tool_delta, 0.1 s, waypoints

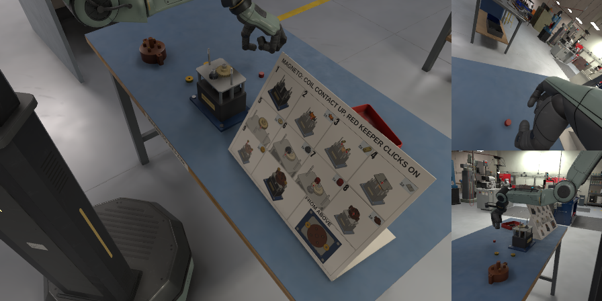R 104 636 923, -1 100 -1, 99 1 -12, 21, tips 22 29 129, 23 84 131, 8 53 89, -13 48 80. Base. Camera 738, -1 77 64, 100 2 0

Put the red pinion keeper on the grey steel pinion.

R505505515499501491501t500500500i500500500m500500500r500500500 B500500500
